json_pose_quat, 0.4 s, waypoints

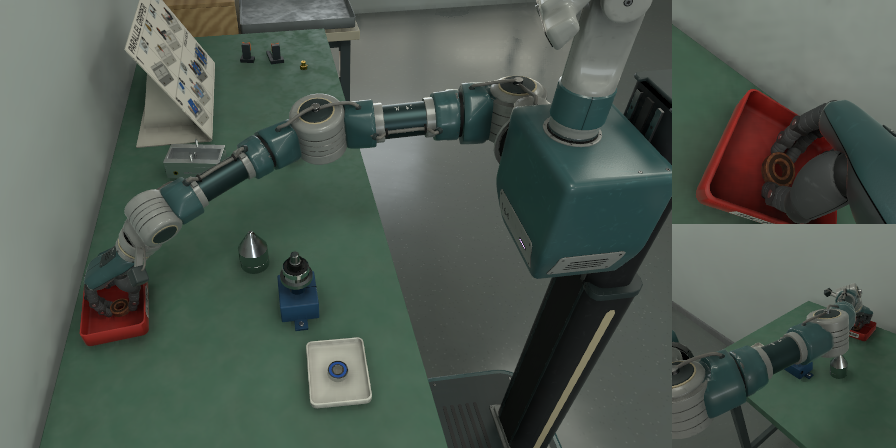R 793 -60 21, 0 0 -100, 100 0 0, 26, tips 17 26 124, 24 67 126, 6 67 125, -10 43 55, -22 42 51. Base. Camera 474 609 821, -9 -72 -69, -99 13 -1
{"arm": {"position": [0.793, -0.060, 0.021], "rotation": [0.001, 0.707, 0.708, -0.001], "gripper": 0.026, "thumb": [0.017, 0.026, 0.124], "index": [0.024, 0.067, 0.126], "middle": [0.006, 0.067, 0.125], "ring": [-0.010, 0.043, 0.055], "little": [-0.022, 0.042, 0.051]}, "base": [0.000, 0.000, 0.000]}

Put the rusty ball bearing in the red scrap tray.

{"arm": {"gripper": 0.030, "thumb": [0.017, 0.024, 0.125], "index": [0.024, 0.069, 0.126], "middle": [0.005, 0.070, 0.125], "ring": [-0.010, 0.043, 0.056], "little": [-0.021, 0.041, 0.051]}}
